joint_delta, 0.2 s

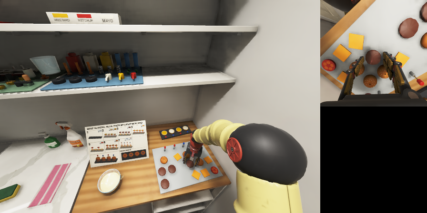R joints 6 -3 37 108 0 38 19, 462 -47 36, -1 0 -100, 44 90 0, 65. Torso joints 198. Base. Camera 64 188 807, 82 -3 -57, -4 -100 0

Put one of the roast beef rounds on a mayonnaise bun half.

R501501505502500490499500 B500500500
